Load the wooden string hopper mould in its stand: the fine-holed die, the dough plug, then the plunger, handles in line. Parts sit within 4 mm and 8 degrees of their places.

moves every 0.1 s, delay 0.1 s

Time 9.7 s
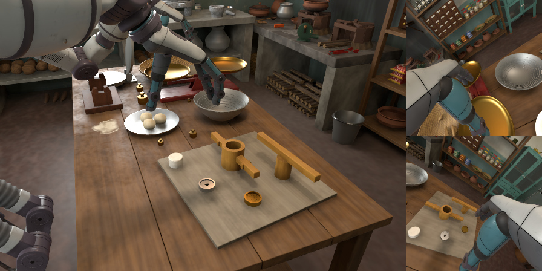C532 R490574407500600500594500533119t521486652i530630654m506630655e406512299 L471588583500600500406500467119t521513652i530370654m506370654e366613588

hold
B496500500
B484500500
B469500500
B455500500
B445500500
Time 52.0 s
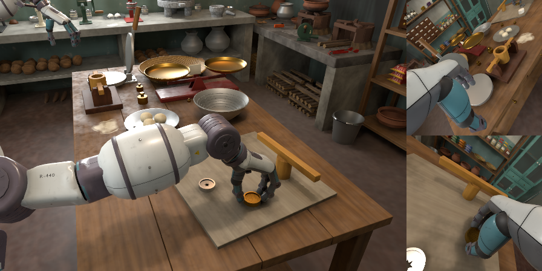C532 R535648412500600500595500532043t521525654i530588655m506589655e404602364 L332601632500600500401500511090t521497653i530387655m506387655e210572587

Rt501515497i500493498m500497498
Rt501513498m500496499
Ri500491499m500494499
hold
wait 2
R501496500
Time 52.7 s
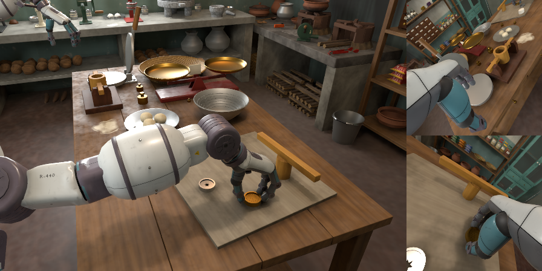C532 R535648412500600500595500532040t522527653i530587654m505589654e404602364 L332601632500600500401500511090t521497653i530387655m506387655e210572587

R501490500
R501483501
R500477501
R499469500
R498463499
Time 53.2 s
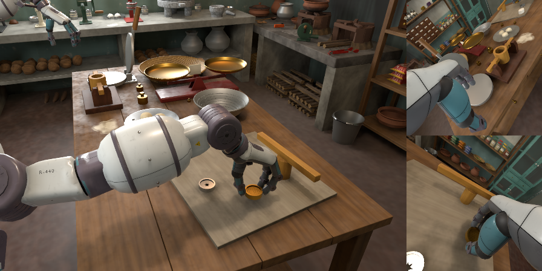C532 R535640413500600500595500532040t522527653i530587654m505589654e405600364 L332601632500600500401500511090t521497653i530387655m506387655e210572587

R497455500
R497449502
R493446508500498500500
R487450516500497500500
R478461526500496500500e503491496
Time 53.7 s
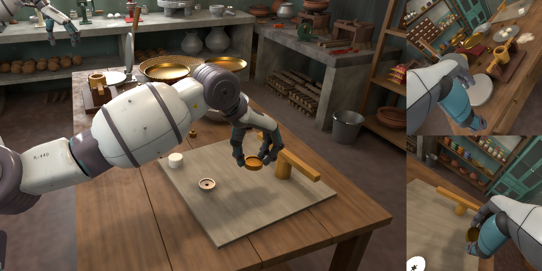C532 R532615414500600500594500533040t522527653i530587654m505589654e408594362 L332601632500600500401500511090t521497653i530387655m506387655e210572587

R470472534499496501500 Le499496501
R465485538499496501500
R463491541500496501500
R462497541501496501500
R463497541501496501500
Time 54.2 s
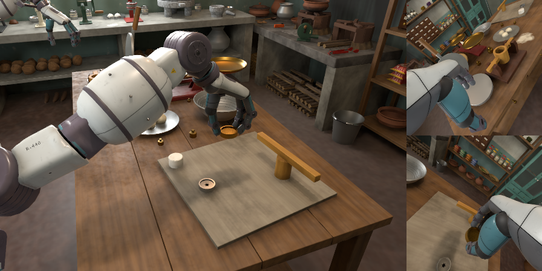C532 R516604433501600499592500540040t522527653i530587654m505589654e407593360 L332601632500600500401500511090t521497653i530387655m506387655e209571587

R464499541500496501500
R464499542500496501500
R463500542501496501500t500513498m501495499e502500502
R462500541501496501500
R462500540500496501500
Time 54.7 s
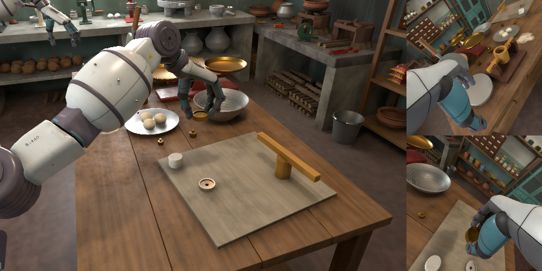C532 R496604454501600499589500546040t522527653i530587654m506589655e407595361 L332601632500600500401500511090t521497653i530387655m506387655e210571587

R462498541500496501500
R462498541501496501500
R462498541501496500500
R464499541501496500500e513488508
R466500541500496501500
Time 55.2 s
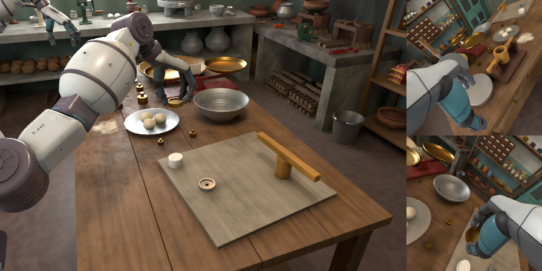C532 R476603476501600499585499552040t521527653i530587654m506589655e410593364 L332601632500600500401500511090t521497653i530387655m506387655e210571587

R465501541500496501500
R464500542501496501500
R462498541501496501500
R460496540501496500500
R461497540501496500500e525461520
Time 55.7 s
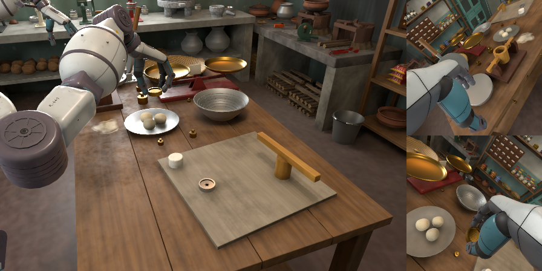C532 R457603497500600499582500558040t521527653i530587654m506589655e420583372 L332601632500600500401500511090t521497653i530387655m506387655e210571587

R465499539500496501500e527452522
R474499531500497501500e522455520
R482499523e516461515
R485499519501498501500e512465514
R486499517t502513497i499493498e511459514
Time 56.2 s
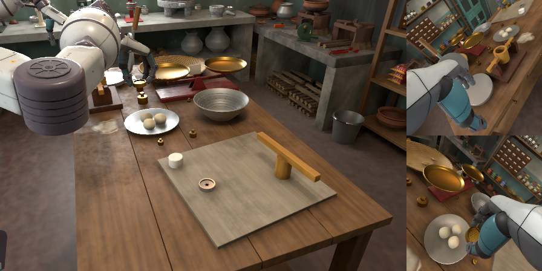C532 R443603514501600499579500561040t521527653i531587654m506589655e432560382 L332601632500600500401500511090t521497653i530387655m506387655e210571588

R487498517501498500500e511439516
R485499518e510426522
R482498521501498500500
R479498524501498501500
R478499525500498501500
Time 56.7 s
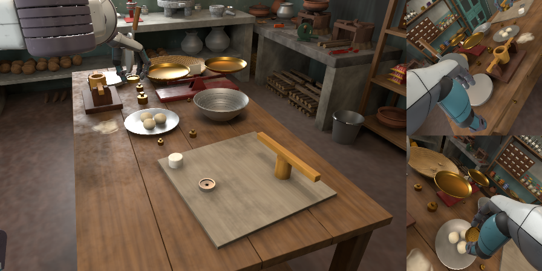C532 R435602523501600499577500564040t522528653i530588654m506589655e437529392 L332600632500600500401500511090t521497653i530387655m506387655e210571587

R474499529500497501500
R466498536501496500500
R462497540501496500500
R462497541500496500500
R463498542500496501500
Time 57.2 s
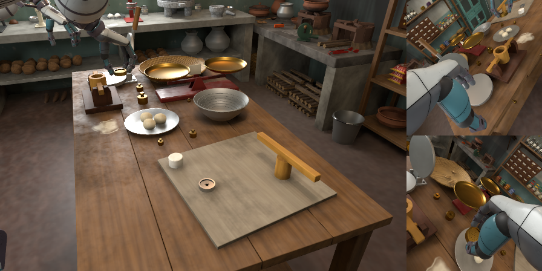C532 R418601540501600499573500568040t522528653i530588654m506589655e437502420 L332601632500600500401500511090t521497653i530387655m506387655e210571587

R464499541501496501500
R465497540501496500500
R466495539501496500500
R465495539501496500500
R464498540500497500500e489501546
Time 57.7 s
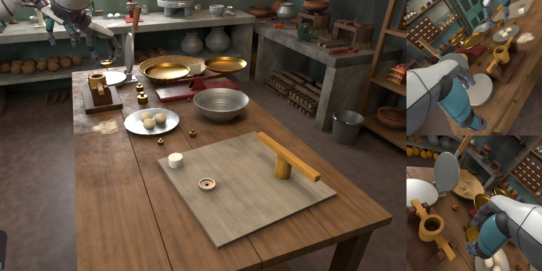C532 R400600562501600499568500573040t522528653i530588654m506589655e430489451 L332601632500600500401500511090t521497653i530387655m506387655e210571587

R464503540500498500500e496521545
R467511537e502537541
R476521528e504539533
R486529517e505540524
R494529508e507537513
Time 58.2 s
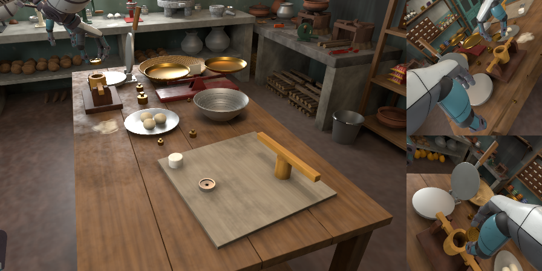C532 R383606580501600498566501575040t522528653i530588654m506589655e427500474 L332601632500600500401500511090t521497653i530387655m506387655e209571587

R498527502t500513498
R500520501
R500514501
R500507501
hold
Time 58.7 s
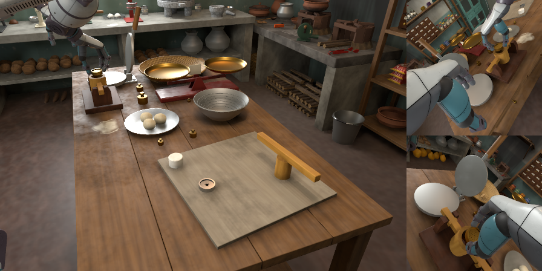C532 R382617582501600499566500575041t522528653i530588654m506589655e429511479 L332601632500600500401500511090t521497653i530387655m506387655e210571587

hold
hold
R499502500
R498504502
R498504503
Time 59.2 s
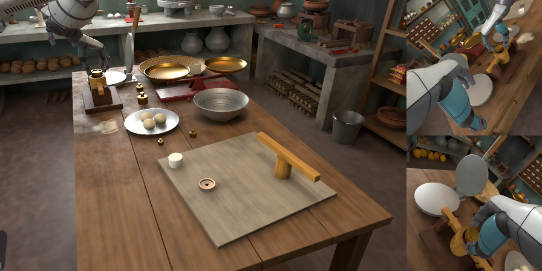C532 R382617582501600499566500575041t522528653i530588654m506589655e429512480 L332600632500600500401500511090t521497653i530387655m506387655e210571587

R499503502
R500503501
R500502499
hold
hold
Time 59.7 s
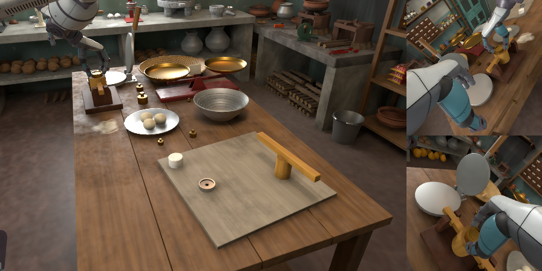C532 R382619582501600499566500575041t522528653i530588654m506589655e428513481 L332601632500600500401500511090t521497653i530387655m506387655e209571587

hold
R500500500
R500501500
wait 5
R500500499
hold
hold
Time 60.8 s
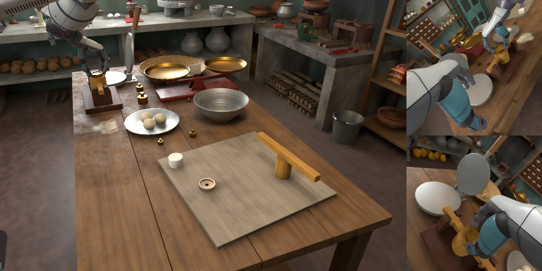C532 R382619582501600499566500575041t522528653i530588654m506589655e428513481 L332601632500600500401500511090t521497653i530387655m506387655e209571587

R500500500
R499501500
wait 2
R500500499
hold
R500501499
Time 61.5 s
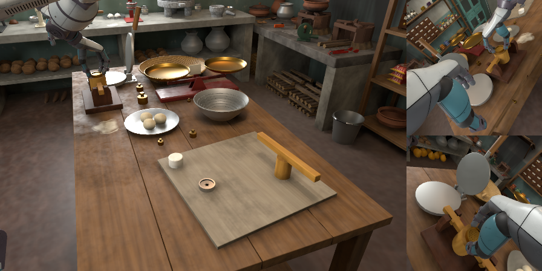C532 R381620582501600499566500575040t522528653i530588654m506589655e428513481 L332601632500600500401500511090t521497653i530387655m506387655e209571587

hold
R500501500
hold
R500502500
hold
R500500500
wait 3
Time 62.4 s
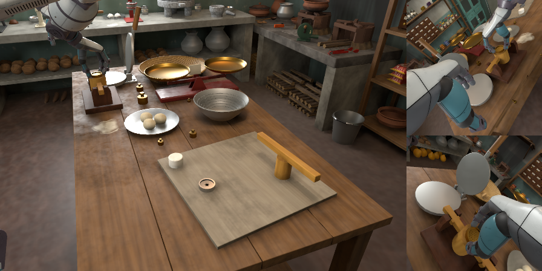C532 R381620582501600499566500575040t522528653i530588654m506589655e428513481 L332601632500600500401500511090t521497653i530387655m506387655e209571587

hold
hold
hold
R501500501
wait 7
Rt500507499i500497500m500497499
Rt499500500i500499500m500499500
Rt500499500i500501500m500501500
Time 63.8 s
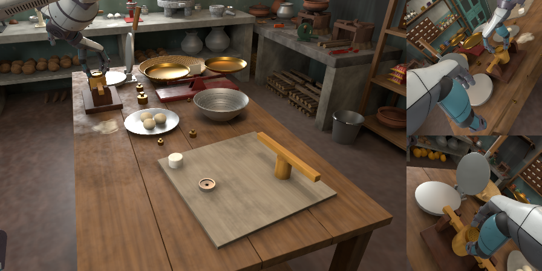C532 R382620582501600499566500575041t522527653i530588654m506589655e428513481 L332601632500600500401500511090t521497653i530387655m506387655e209571587

hold
Rt501500500i500501500m500502500
Rt500499500i500502500
Rt500495500i500506500m500506500
Rt500492500i500509500m500508500
